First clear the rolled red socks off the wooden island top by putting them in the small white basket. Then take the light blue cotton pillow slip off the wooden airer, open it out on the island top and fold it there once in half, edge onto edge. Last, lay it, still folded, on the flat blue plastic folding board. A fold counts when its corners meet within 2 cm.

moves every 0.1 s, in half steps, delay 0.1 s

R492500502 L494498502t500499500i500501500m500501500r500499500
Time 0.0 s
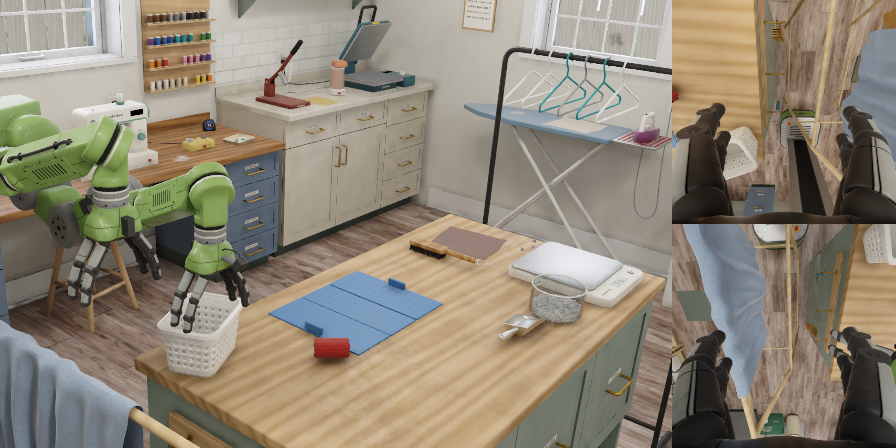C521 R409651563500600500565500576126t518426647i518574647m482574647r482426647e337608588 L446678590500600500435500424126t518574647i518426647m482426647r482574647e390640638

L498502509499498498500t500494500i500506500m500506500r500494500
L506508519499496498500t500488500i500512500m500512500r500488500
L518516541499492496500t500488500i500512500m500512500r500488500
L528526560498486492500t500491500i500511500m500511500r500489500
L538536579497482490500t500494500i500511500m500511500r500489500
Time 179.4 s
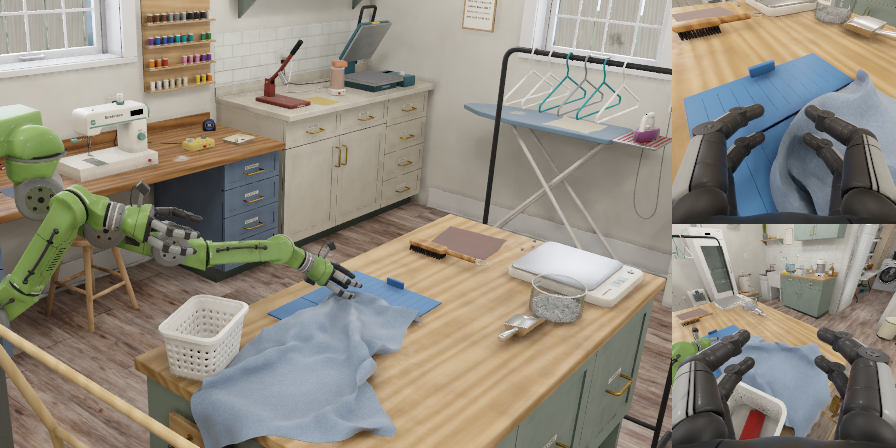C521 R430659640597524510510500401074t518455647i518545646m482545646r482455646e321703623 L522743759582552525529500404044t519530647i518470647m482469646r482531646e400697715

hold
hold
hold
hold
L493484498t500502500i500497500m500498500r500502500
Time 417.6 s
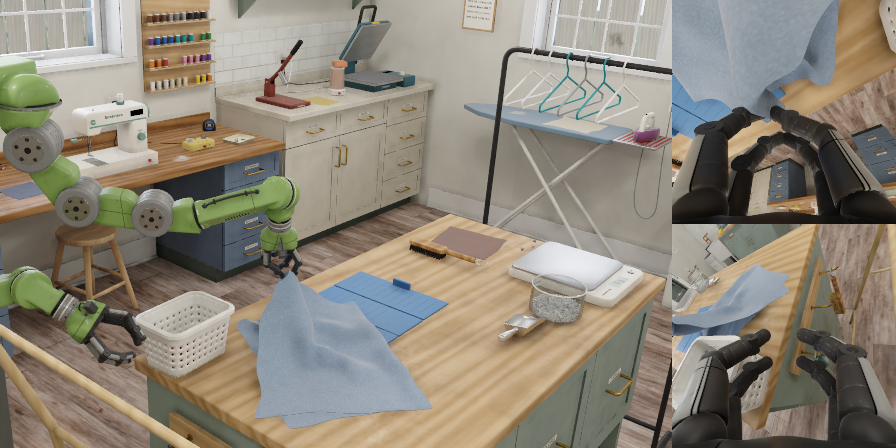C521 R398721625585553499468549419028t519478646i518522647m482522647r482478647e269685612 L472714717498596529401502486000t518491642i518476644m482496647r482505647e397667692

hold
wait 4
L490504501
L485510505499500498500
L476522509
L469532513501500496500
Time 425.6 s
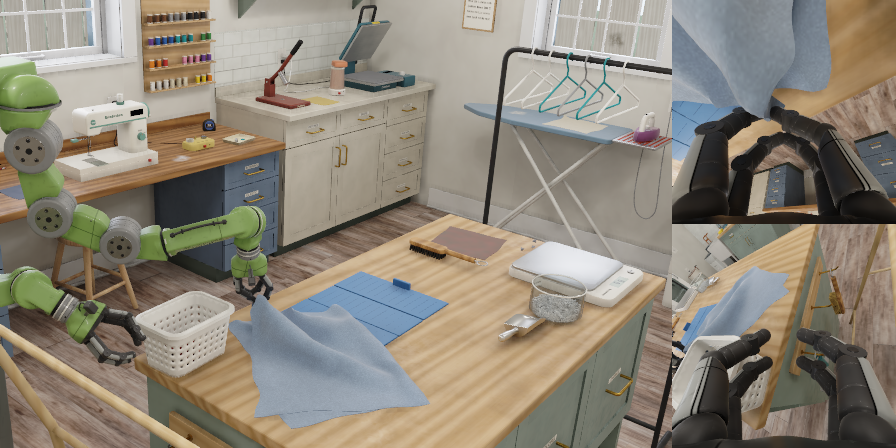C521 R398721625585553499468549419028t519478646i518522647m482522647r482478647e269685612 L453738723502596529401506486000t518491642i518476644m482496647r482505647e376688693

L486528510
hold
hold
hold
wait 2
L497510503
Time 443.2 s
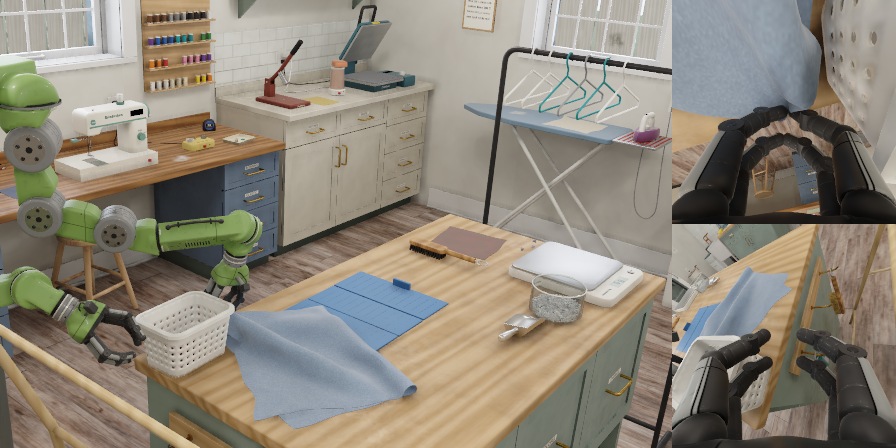C521 R398721625585553499468549419028t519478646i518522647m482522647r482478647e269685612 L434741714476596513417486447000t518512646i518496644m482495644r482505644e373680694

L485516506
L491520505
L493518504
L497514505501500498500
L499512504503500495500
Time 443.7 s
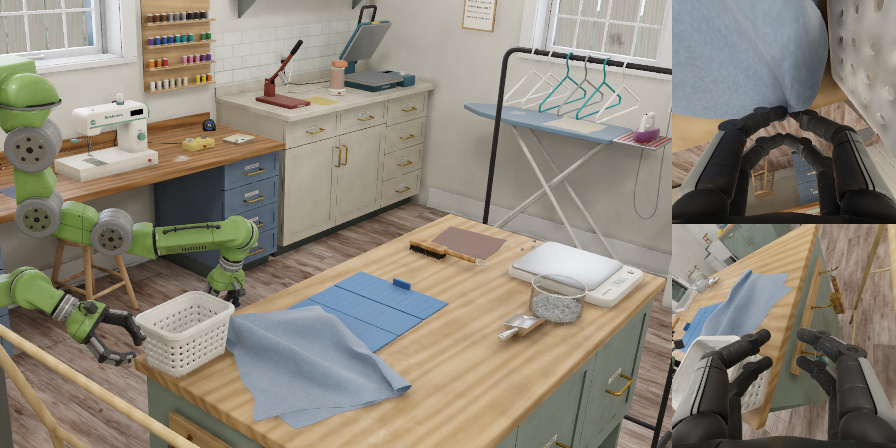C521 R398721625585553499468549419028t519478646i518522647m482522647r482478647e269685612 L432746715476596513417486447000t518512646i518496644m482495644r482505644e371682694

L503508503503500495500
L503508503503500495500
L503508503503500495500
L503508503503500495500
L506506505503500495500
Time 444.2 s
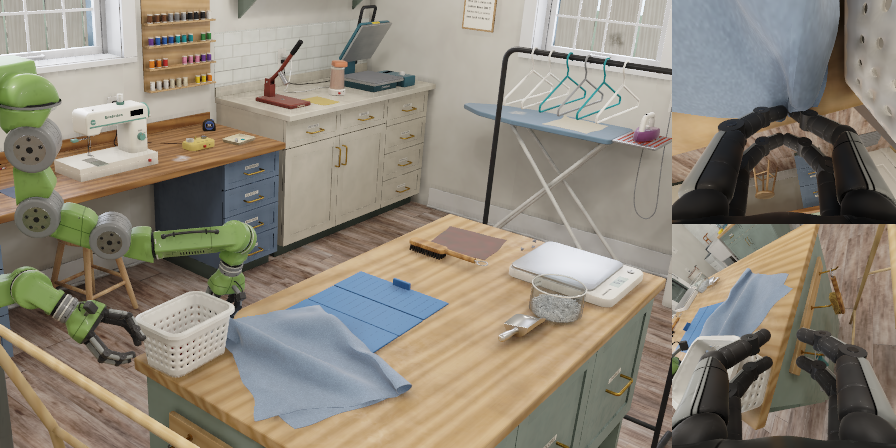C521 R398721625585553499468549419028t519478646i518522647m482522647r482478647e269685612 L434749716479597515416491446000t518512646i518496644m482495644r482505644e370684694

L503506503503500495500
hold
hold
L498498501
hold
hold
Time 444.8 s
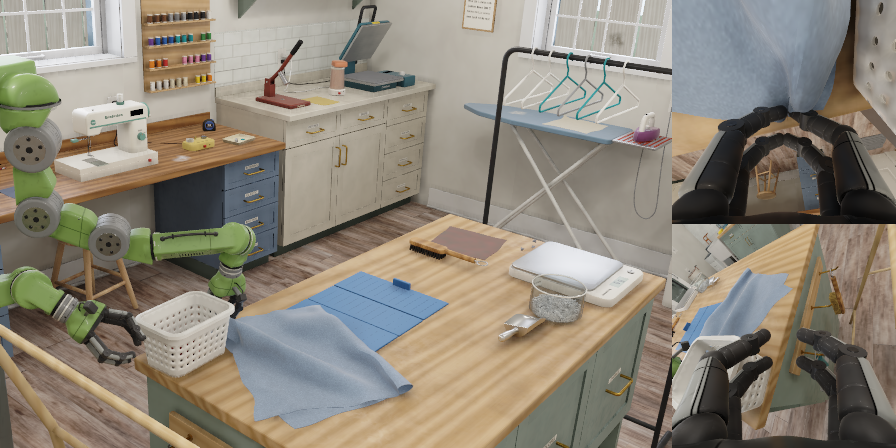C521 R398721625585553499468549419028t519478646i518522647m482522647r482478647e269685612 L434750717481597516416493446000t518512646i518496644m482495644r482505644e370685694

hold
L498494499497500505500
L496488499495500510500
L496486499493500512500
L496488499493500510500
L496490499494500508500
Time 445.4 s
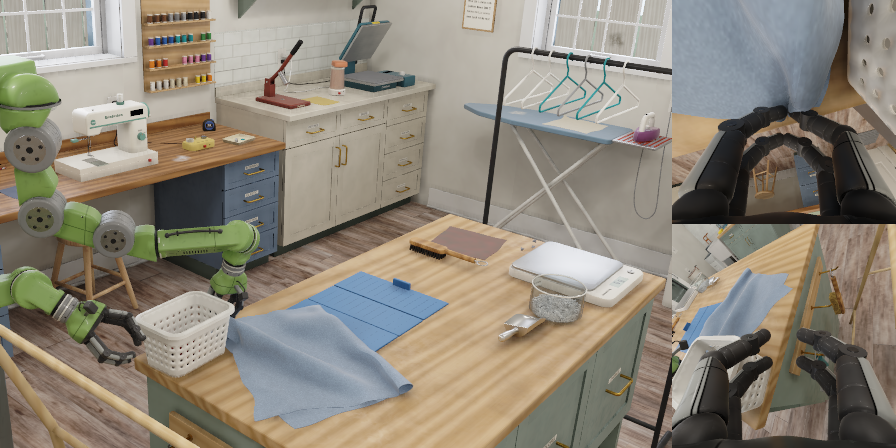C521 R398721625585553499468549419028t519478646i518522647m482522647r482478647e269685612 L434748716475596513417485447000t518512646i518496644m482495644r482505644e374682695

hold
hold
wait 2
Lt500487494i500514493m500514493r500486493
Lt500497497i500500498m500501498r500499498
Lt500509500i500484502m500486502r500515502
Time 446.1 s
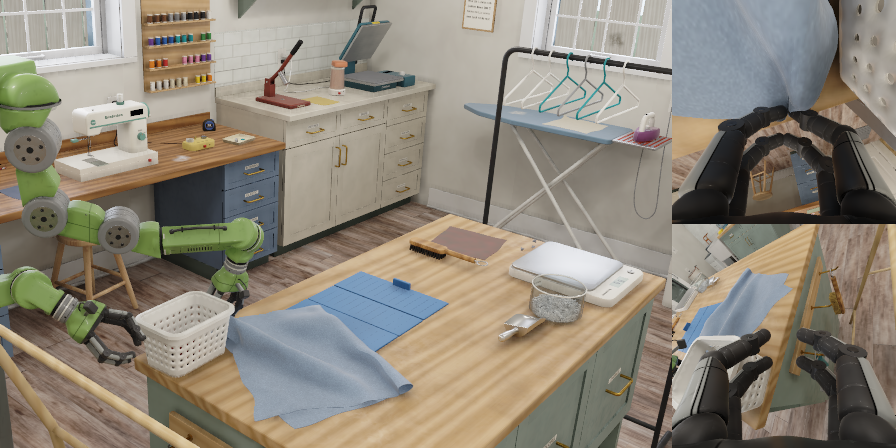C521 R398721625585553499468549419028t519478646i518522647m482522647r482478647e269685612 L434747716473596511417482447000t518512646i518496644m482495644r482505644e375681695

Lt500513501i500479503m500480503r500520503
Lt500514502i500479504m500482503r500518503
Lt500507500i500489501
Lt500502500i500496500
hold
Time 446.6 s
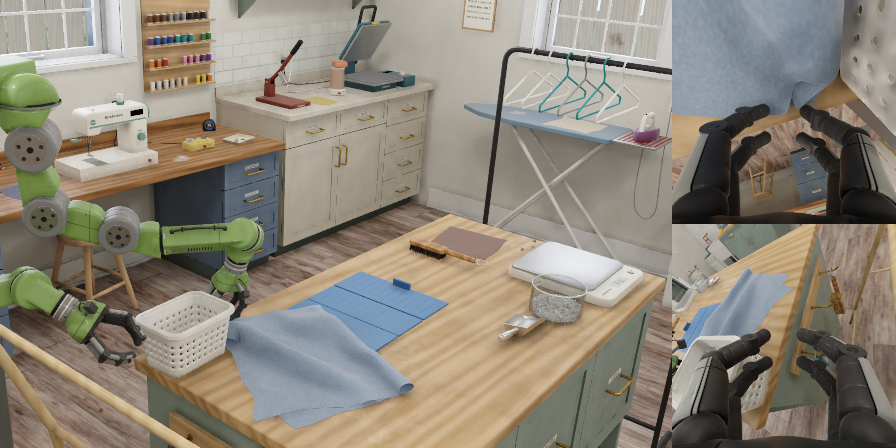C521 R398721625585553499468549419028t519478646i518522647m482522647r482478647e269685612 L434747716473596511417482447035t518525646i518475646m482475647r482525647e375681695

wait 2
L498490501
L499480502
L499468502
L499460504499500498500
L503454510498498494500e495488506
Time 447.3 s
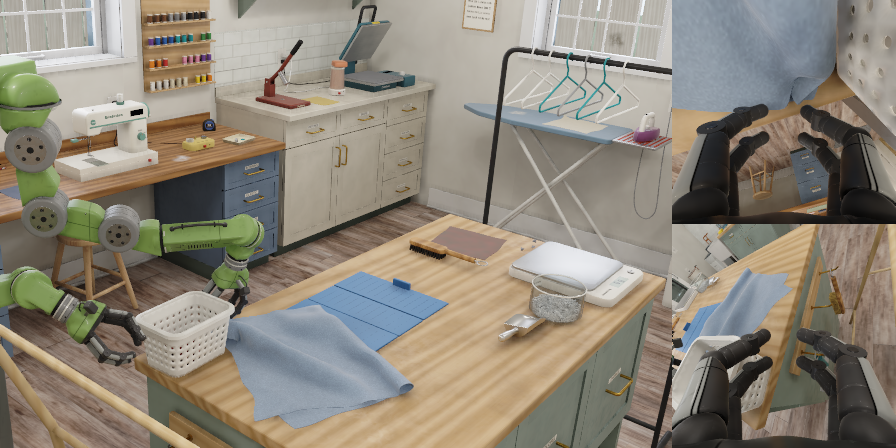C521 R398721625585553499468549419028t519478646i518522647m482522647r482478647e269685612 L434743717473596511417482447035t518525647i518475646m482475647r482525647e375678695

L504450513495498489500e492492509
L506446519491498484500
L506444521491498482500
L503456518492498486500
L501466512493498490500
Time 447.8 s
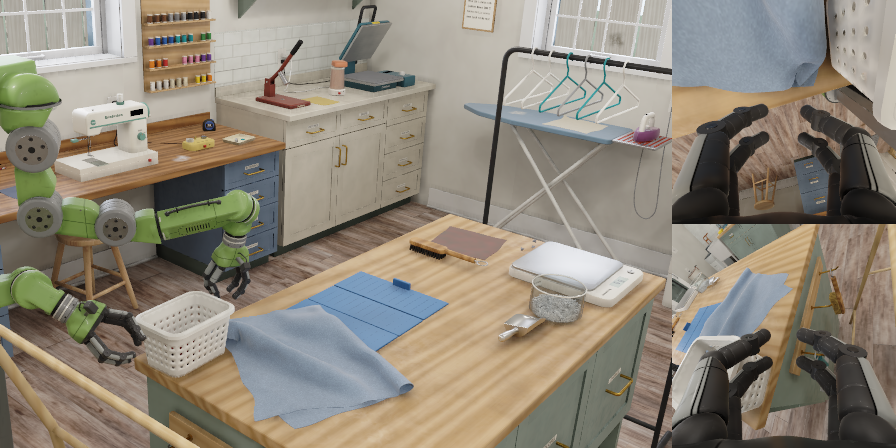C521 R398721625585553499468549419028t519478646i518522647m482522647r482478647e269685612 L436730721485599505416490447035t518525647i518475646m482475647r482525647e372676698

L500480508
L501492502
L498500499500500500500
L498500499
L498496499t500503500i500498500m500498500r500503500
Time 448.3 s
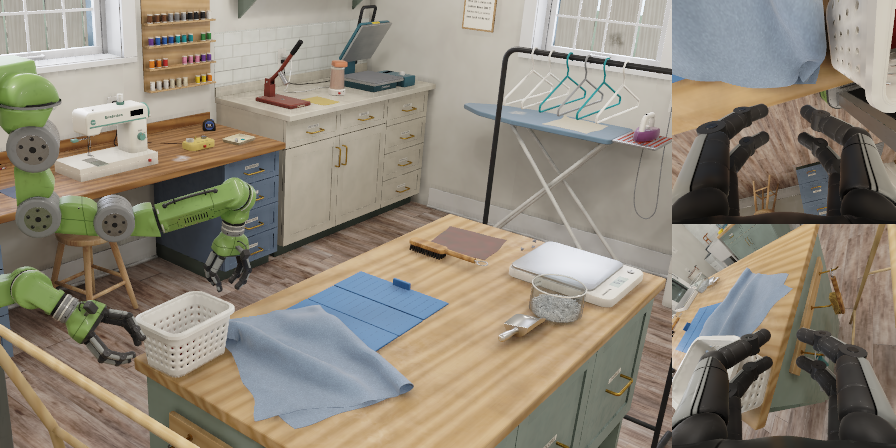C521 R398721625585553499468549419028t519478646i518522647m482522647r482478647e269685612 L437727722488599502416491446035t518525647i518475646m482475647r482525647e371675699

L501490496499500498500t500508500i500492500m500492500r500508500
L505480488t500513500i500487500m500487500r500513500
L513466480497500497500
L522450469496500495500
L530432460495500491500
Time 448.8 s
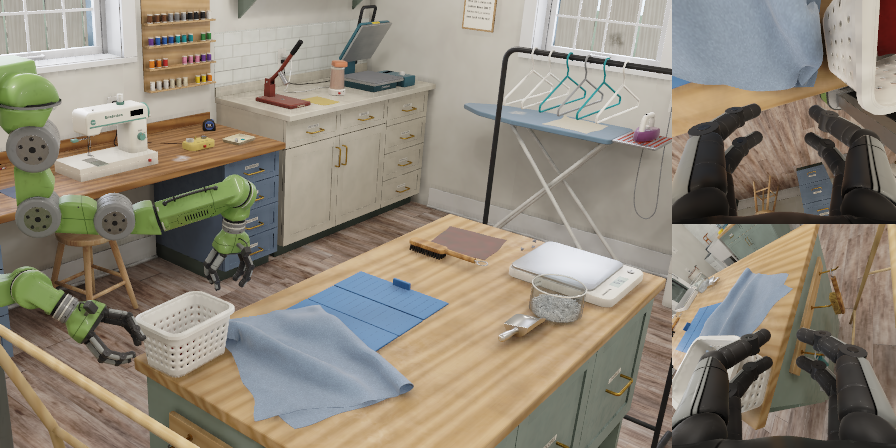C521 R398721625585553499468549419028t519478646i518522647m482522647r482478647e269685612 L439722719490599501416492446058t518538647i518463646m482463647r482537647e373671698

L536420452493500492500
L539416447491502492500
L539418443491502490500
L538430437493500490500
L535444429493500492500
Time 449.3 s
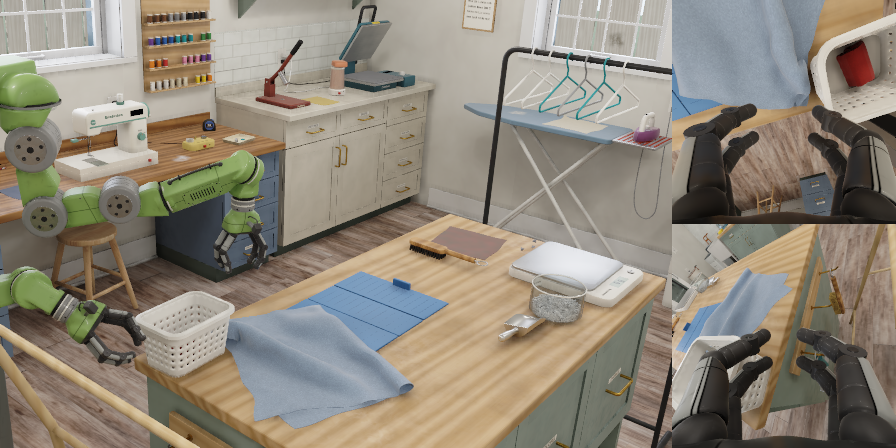C521 R398721625585553499468549419028t519478646i518522647m482522647r482478647e269685612 L450703705497600495415495447061t518539647i518462646m482462647r482538647e378658695

L531464420491500492500
L528480412491502492500
L526494403491502492500
L526500398491500492500
L526502396490500493500
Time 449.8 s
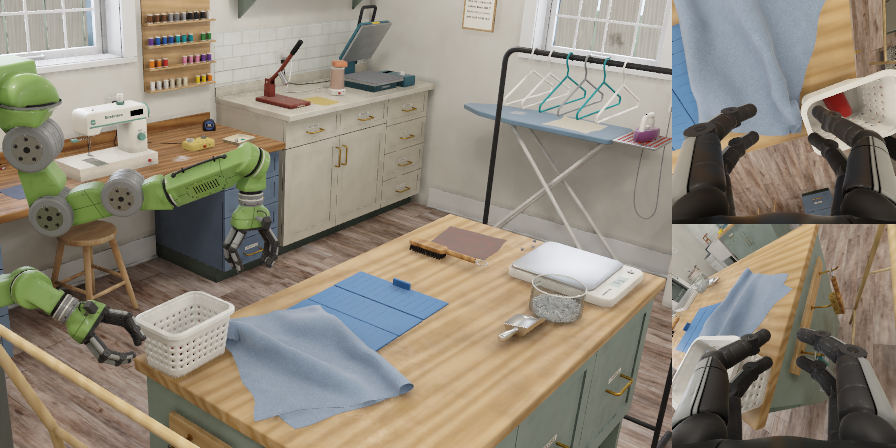C521 R398721625585553499468549419028t519478646i518522647m482522647r482478647e269685612 L458696683504599489414497448061t518539647i518462646m482462647r482538647e382655687

L526502396490502493500
L526502398491502492500
Re502498499 L526502398491500492500e522510462
L526502398491500492500
L526502396491502492500
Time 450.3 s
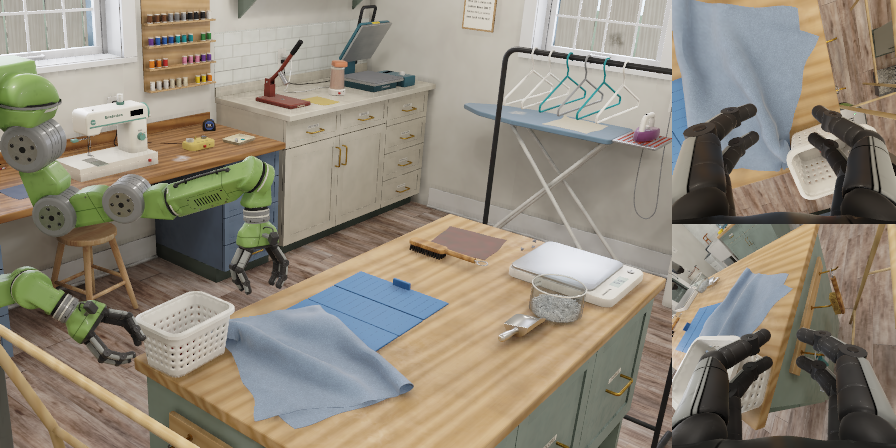C521 R398721625585553499468549419028t519478646i518522647m482522647r482478647e269685612 L466698656509598481414498449061t518539647i518462646m482462647r482538647e387655678

L526502396491502492500
L526502396490500493500
L526502396489500491500
L526502398491502490500
L522502412493502492500
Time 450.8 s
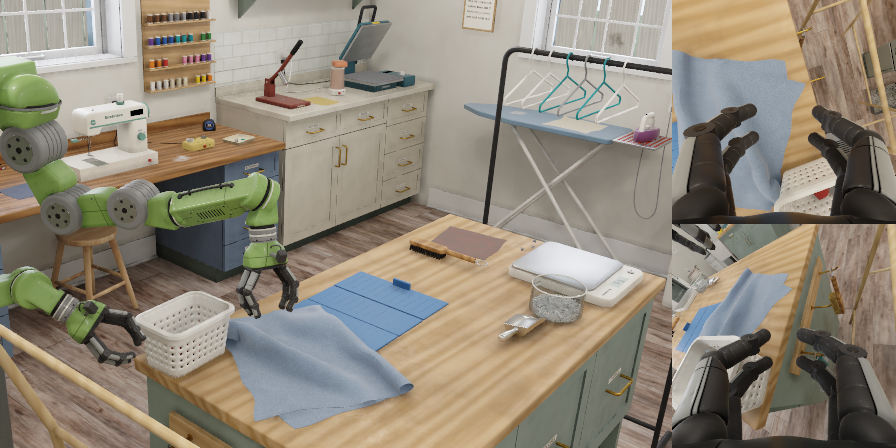C521 R398721625585553499468549419028t519478646i518522647m482522647r482478647e269685612 L473699629514596474413499450061t518539647i518462646m482462647r482538647e393653666

L517500430494500493500
L511500453494500495500
L506498471
L501498489
hold
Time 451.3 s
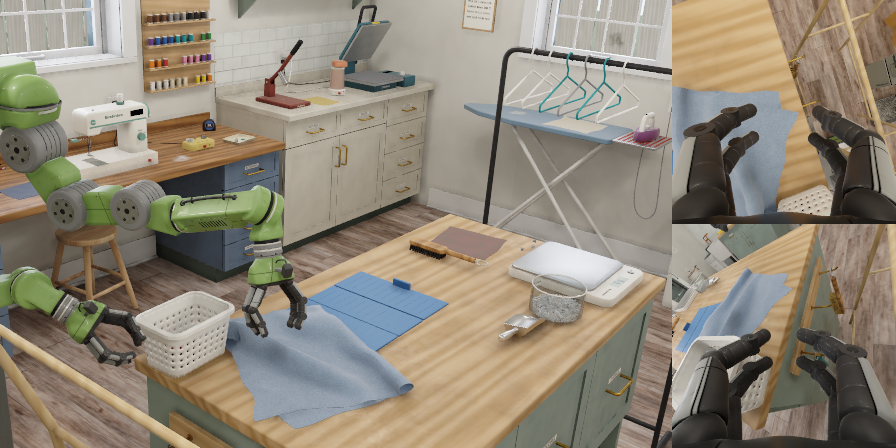C521 R398721625585553499468549419028t519478646i518522647m482522647r482478647e269685612 L477699614516594471413499451061t518539647i518462646m482462647r482538647e396651661

L496498501499500498500
hold
hold
hold
R498508499e502498499 L498506499e502514499
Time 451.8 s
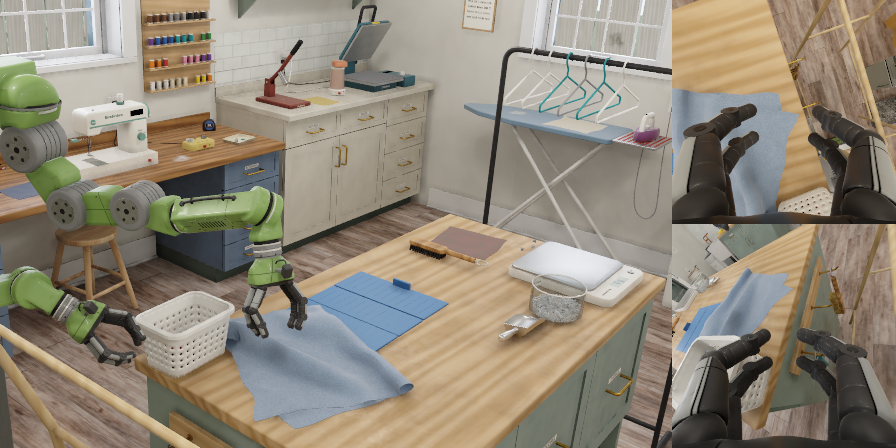C521 R398721625585553499468549419028t519478646i518522647m482522647r482478647e269685612 L478699614517594470413500451061t518539647i518462646m482462647r482538647e396651661

R498522501e502524499 L496522499e502528499
R496538501e500546500 L496538501e502542499
R496550501e500558500 L496550501e502552499
R498558499e500554500 L498556501e502554499
R498560499e502554499 L498558499e500554500
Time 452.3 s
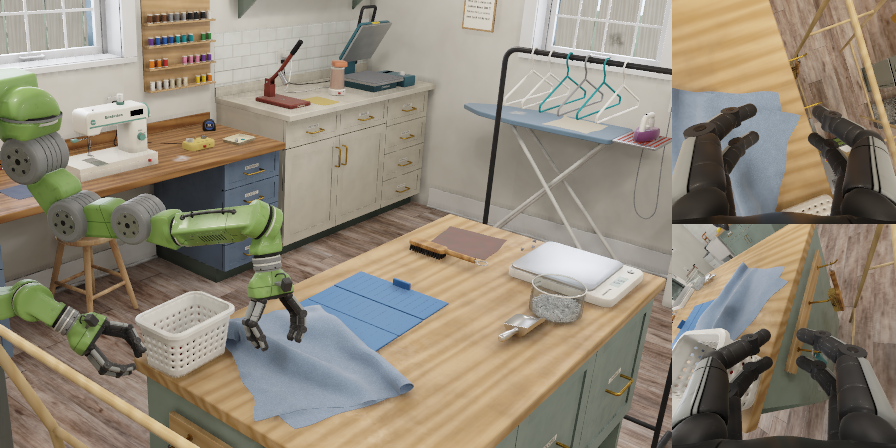C521 R398732625585553499468549419028t519478646i518522647m482522647r482478647e269695612 L478710614517594470413500451061t518539647i518462646m482462647r482538647e396662661

R496552499e502550499 L496552499e500550500
R496542501e500546500 L496542499e500544500
R496540501e502544499 L496538501e502542499
R498540501e502544499 L496536501e502542499
R498530499e502540499 L496528499e502536499
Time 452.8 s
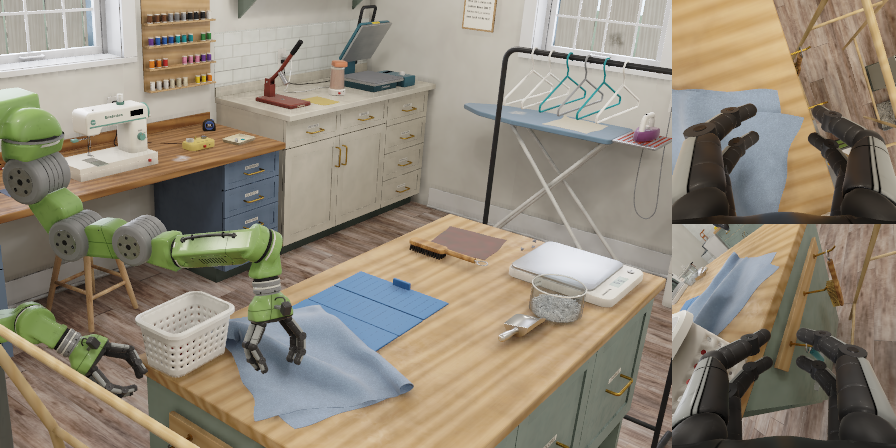C521 R398744625585553499468549419028t519478646i518522647m482522647r482478647e269707612 L478722614517594470413500451061t518539647i518462646m482462647r482538647e396675661

L498514499
hold
hold
R496502501
hold
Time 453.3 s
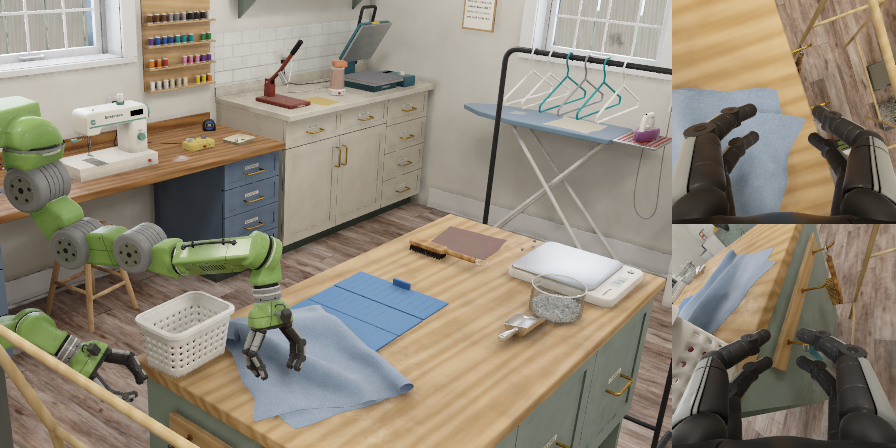C521 R398746625585553499468549419028t519478646i518522647m482522647r482478647e269710612 L478724614517594470413500451061t518539647i518462646m482462647r482538647e396677661

L496500501t500498500i500502500m500502500r500498500
L498514499t500497500i500504500m500504500r500496500
L498532499t500487498i500519497m500519497r500481497
L498548499499500498500t500497500i500503500m500503500r500497500
L498556499t500490498i500513498m500513497r500487497
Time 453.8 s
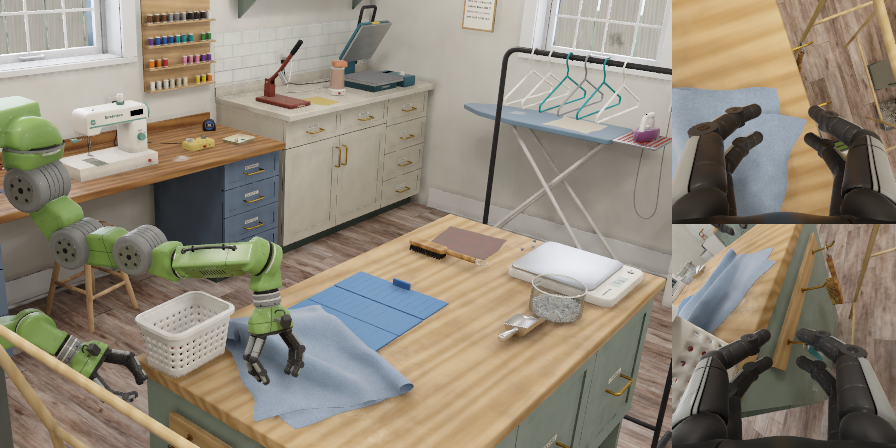C521 R398746625585553499468549419028t519478646i518522647m482522647r482478647e269710612 L478730614517594470413500451041t518530646i518473645m482473646r482527646e396680661

L497564497501498498500t500504501i500493502m500493501r500507501
L499560496
L498550499501500498500i500492501
L498536501
L496526499
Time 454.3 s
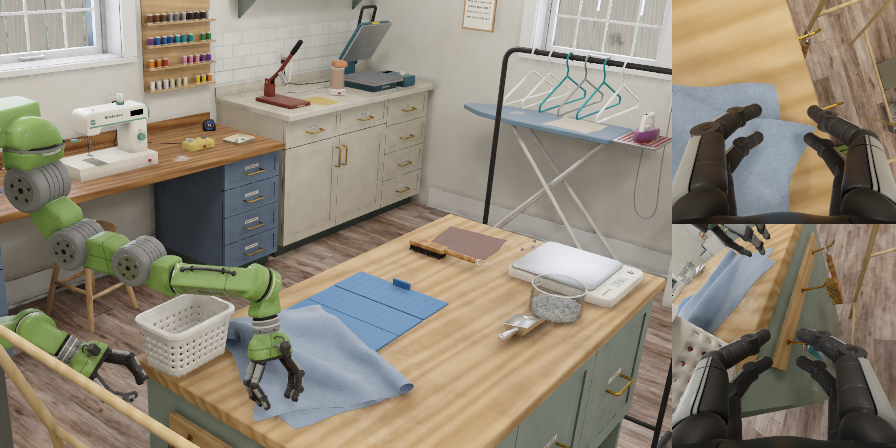C521 R398746625585553499468549419028t519478646i518522647m482522647r482478647e269710612 L478744614518594471413502450051t518534647i518466647m482466647r482534647e395686661

L496520499
L496516501
L498516501
L498514501
L496510499
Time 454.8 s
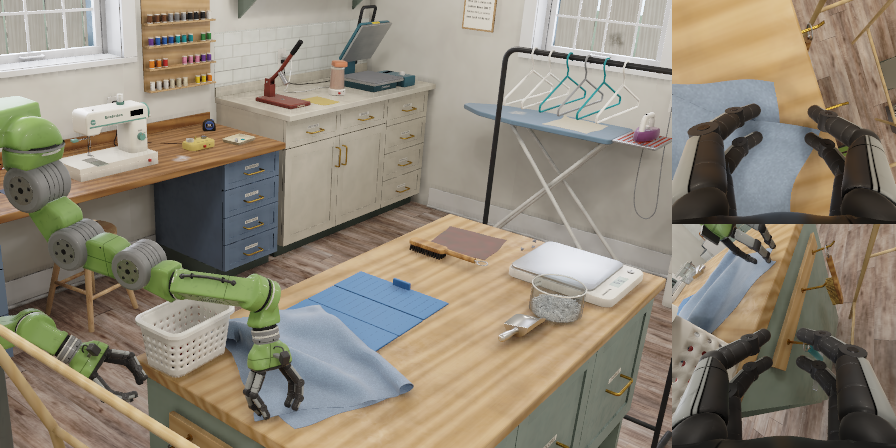C521 R398746625585553499468549419028t519478646i518522647m482522647r482478647e269710612 L478750614518594471413502450052t518534647i518466646m482466647r482534647e395688661

L496504499
hold
hold
L501504502t500497500i500502500m500502500r500498500
L503504503t500495500i500505500m500505500r500496500
